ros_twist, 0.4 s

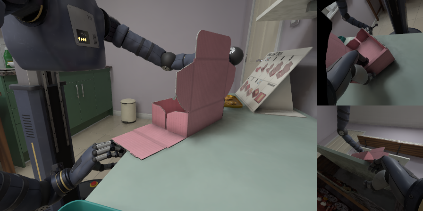R 277 -110 718, 77 60 -24, 19 15 97, 37, tips 15 21 125, 21 73 126, 4 73 125, -13 73 122, -27 75 109. L 544 124 839, -2 -2 -100, 66 75 -2, 3, tips 17 -30 124, 21 -49 124, 4 -47 125, -11 -47 120, -27 -48 109. Base. Camera 496 -507 1011, -22 94 -27, 97 24 1

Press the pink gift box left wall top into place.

right_twist: {linear: {x: 0.000, y: 0.000, z: 0.000}, angular: {x: 0.00, y: 0.00, z: 0.00}}
right_gripper: {position: 0.037}
right_thumb: {thumb_x: 0.000, thumb_y: 0.000, thumb_z: 0.000}
right_index: {index_x: 0.000, index_y: 0.000, index_z: 0.000}
right_middle: {middle_x: 0.000, middle_y: 0.000, middle_z: 0.000}
right_ring: {ring_x: 0.000, ring_y: 0.000, ring_z: 0.000}
right_little: {little_x: 0.000, little_y: 0.000, little_z: 0.000}
left_twist: {linear: {x: 0.035, y: -0.035, z: -0.002}, angular: {x: 0.02, y: -0.02, z: -0.48}}
left_gripper: {position: 0.000}
left_thumb: {thumb_x: -0.003, thumb_y: 0.000, thumb_z: 0.001}
left_index: {index_x: 0.000, index_y: 0.000, index_z: 0.000}
left_middle: {middle_x: -0.001, middle_y: -0.003, middle_z: 0.002}
left_ring: {ring_x: 0.000, ring_y: 0.000, ring_z: 0.000}
left_little: {little_x: 0.000, little_y: 0.000, little_z: 0.000}
cmd_vel: {linear: {x: 0.000, y: 0.000}, angular: {z: 0.000}}
